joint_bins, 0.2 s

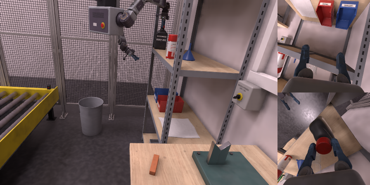R joints 143 3 -7 67 -9 -76 -107, 487 -265 1451, 0 0 -100, 95 31 0, 38. L joints 83 -12 38 101 -16 44 -73, 262 -158 1133, 34 -76 -55, 89 45 -7, 72. Torso joints 803. Base. Camera -973 -1262 1468, 71 59 -39, 67 -74 8

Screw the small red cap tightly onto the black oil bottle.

128 128 128 127 128 127 128 96 140 130 136 124 117 129 125 255 127 128 128 128
